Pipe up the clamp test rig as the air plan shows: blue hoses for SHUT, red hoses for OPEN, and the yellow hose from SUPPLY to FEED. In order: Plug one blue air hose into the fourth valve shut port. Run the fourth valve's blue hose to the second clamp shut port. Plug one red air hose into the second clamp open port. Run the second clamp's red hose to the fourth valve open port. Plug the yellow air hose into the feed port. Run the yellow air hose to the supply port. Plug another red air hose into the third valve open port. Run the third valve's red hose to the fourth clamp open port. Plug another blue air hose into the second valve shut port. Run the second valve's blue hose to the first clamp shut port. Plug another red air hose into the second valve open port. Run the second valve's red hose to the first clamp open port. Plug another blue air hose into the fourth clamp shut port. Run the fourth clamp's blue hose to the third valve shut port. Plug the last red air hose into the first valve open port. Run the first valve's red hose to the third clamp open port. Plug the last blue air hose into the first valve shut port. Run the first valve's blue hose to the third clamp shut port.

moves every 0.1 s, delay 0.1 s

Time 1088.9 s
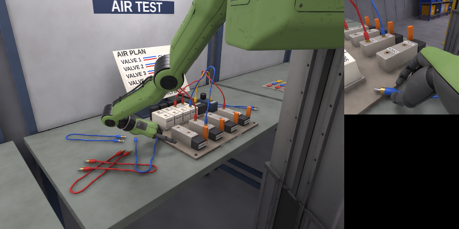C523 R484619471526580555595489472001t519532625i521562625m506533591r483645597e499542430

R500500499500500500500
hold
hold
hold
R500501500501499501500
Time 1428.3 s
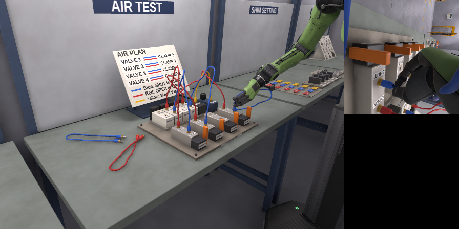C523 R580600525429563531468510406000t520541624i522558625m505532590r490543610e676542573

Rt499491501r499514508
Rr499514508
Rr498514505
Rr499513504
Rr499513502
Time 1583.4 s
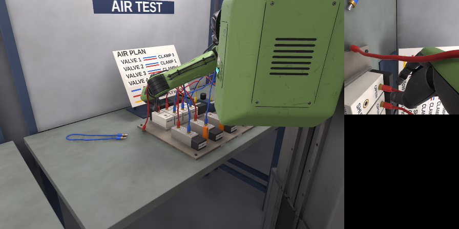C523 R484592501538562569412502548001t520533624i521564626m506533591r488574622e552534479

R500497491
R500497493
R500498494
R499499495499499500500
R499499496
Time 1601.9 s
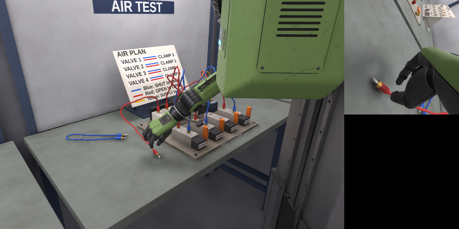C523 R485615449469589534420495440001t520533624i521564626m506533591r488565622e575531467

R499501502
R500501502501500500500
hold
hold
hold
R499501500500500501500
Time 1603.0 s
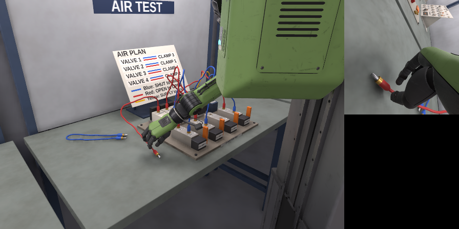C523 R484617451466587536420493441001t520533624i521564626m506533591r488565622e576534465

R498506502501501502500
R499506501501501501500
R499506501500502501500
R499506501500501501500
R499505500501501501500
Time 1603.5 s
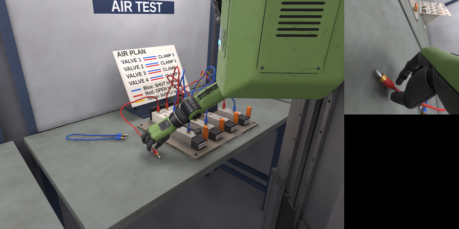C523 R483621452464585537419491443001t520533624i521564626m506533591r488565622e578539460

R500504500
hold
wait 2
R500499500
R500498500
hold
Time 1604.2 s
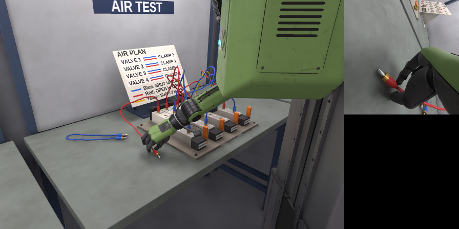C523 R483622453464585538418491443001t520533624i521564626m506533591r488565622e578541458

hold
hold
Rt500510499i500492499
hold
Ri499491499
Ri499494499
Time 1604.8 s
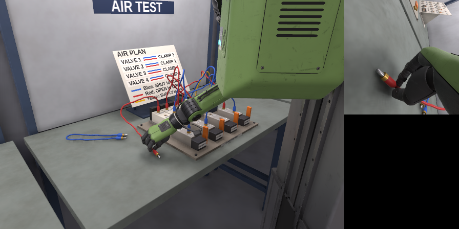C523 R483622453464585538418491443000t520539624i521558625m506533591r488565622e578541459

hold
hold
hold
hold
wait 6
Rr500511500
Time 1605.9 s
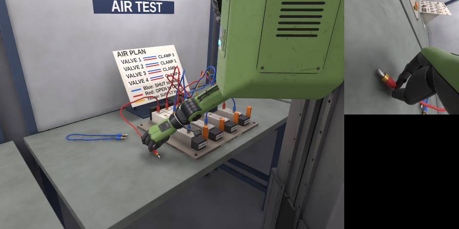C523 R483622453464585538418491443000t519538625i521557626m506533591r488565622e578541459

Rr500512501
Rr500513501
Rr500513500
Rr500510499
hold
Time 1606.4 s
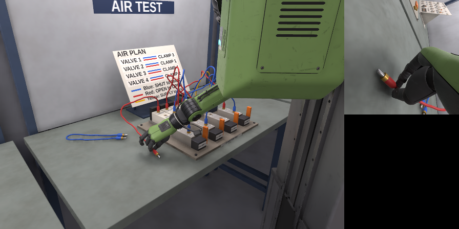C523 R483622453464585538418491443000t519538625i521557626m506533591r488583622e578541459

hold
hold
hold
R498499499500501500500
R497499499500503499500
R496498499499505498500
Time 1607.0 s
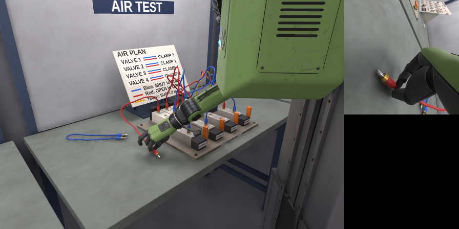C523 R482621452465585539418491444000t519538625i521557626m506533591r488587622e578541459

R495497498499506498500
R495497497499507498500
R495497497499508497500
R495496497498509497500
R495496496497509498500
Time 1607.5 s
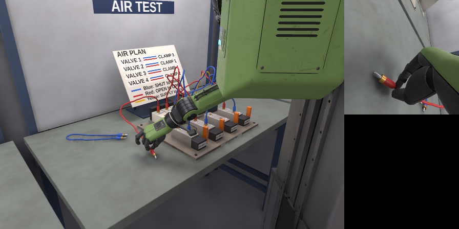C523 R480620451474587541411494456000t519538625i521557626m506533591r488587622e577544457

R496497496497508498500
R496497497497508498500
R496497497497509498500
R497497497497508498500
R497497498497508499500
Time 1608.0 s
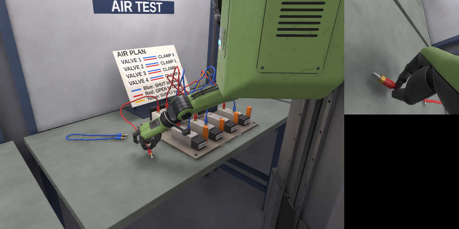C523 R478619450484590540404495471000t519538625i521557626m506533591r488587622e576548453

R497498498497508499500
R497498498497508499500
R497498498496509499500
R497499498496509499500
R498500498496508499500
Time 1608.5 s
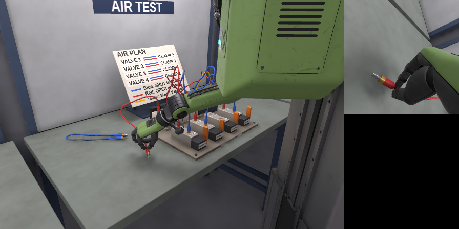C523 R477618448492593535401496487000t519538625i521557626m506533591r488587622e574551451

R497499498496508500500
R497498498496508500500
R497499498496508499500
R496499497496508500500
R496498497496508500500
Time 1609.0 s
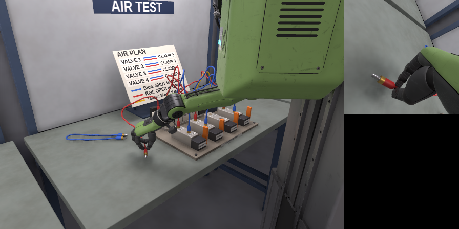C523 R476617447497596529400496503000t519538625i521557626m506533591r488587622e572555448

R497498497496508500500
R497499497496508500500
R496499497496508501500
R496499497496508501500
R497498497496508501500
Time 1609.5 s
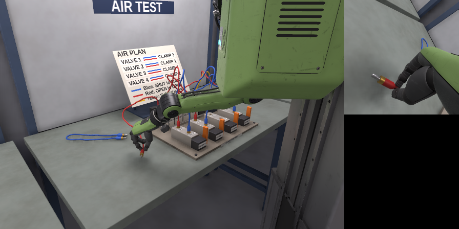C523 R474617445501598521402497518000t519538625i521557626m506533591r488587622e569558445

R497498497496508501500
R497499497496508501500
R497499497495507502500
R497499498495507502500
R497499498495508502500
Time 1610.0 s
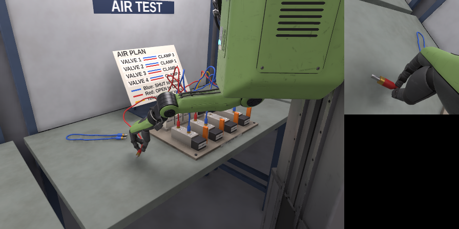C523 R472616443501599512406497533000t519538625i521557626m506533591r488587622e568560443

R497499498495508502500
R498499498495507502500
R498499498495507503500
R498499498495506503500
R498500499495506503500
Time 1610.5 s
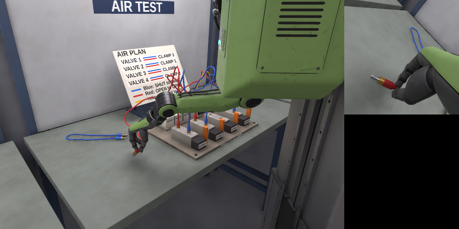C523 R471616442497600503411496546000t519538625i521557626m506533591r488587622e567561443

R498500499495506504500
R498500498495506504500
R498500498494506504500
R498500499494506504500
R498500499494505505500
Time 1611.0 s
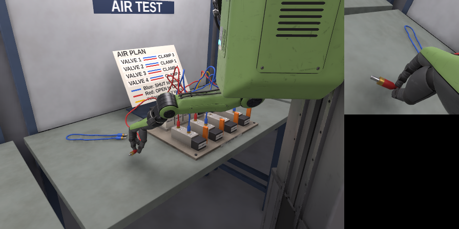C523 R469616441490599493417496556000t519538625i521557626m506533591r488587622e568560443

R498500498494505505500
R498500498494505505500
R498501498494505505500
R499501498494504505500
R499500498494504505500
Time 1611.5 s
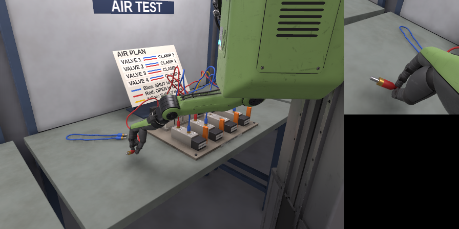C523 R468616439480597483424495564000t519538625i521556626m506533591r488587622e569559444

R500500499494503505500
R500501499495502505500
R500500499496502504500
R500500499496502503500
R501500499497501502500
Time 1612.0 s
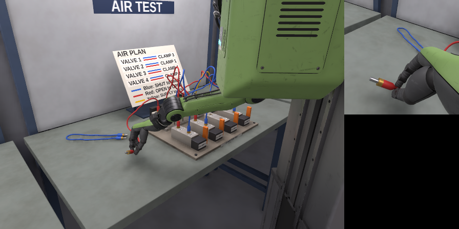C523 R468616438471592475427496568000t519538625i521556626m506533591r488587622e571557445

R501500499498501502500
hold
hold
R500500500500500500500
hold
R500504499e500505500
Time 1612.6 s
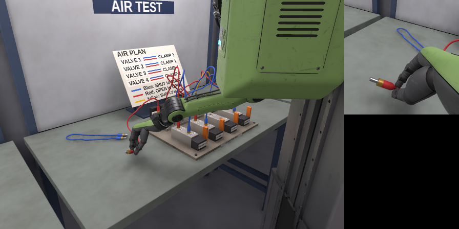C523 R468616438469591473428496569000t519538625i521556626m506533591r488587622e572556445

R500510499e500510500
R500512500e500512500
R500507500
hold
hold
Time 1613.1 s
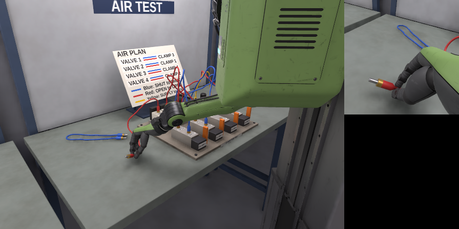C523 R468620438469591473428496569000t519538625i521556626m506533591r488587622e572561445

hold
hold
Rt500501500i501499500
hold
Ri500499500
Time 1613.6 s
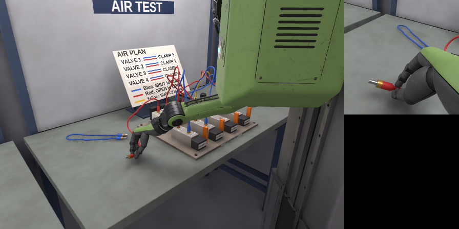C523 R468620438469591473428496569000t519537625i521557626m506533591r488587622e572560445

hold
hold
hold
hold
hold
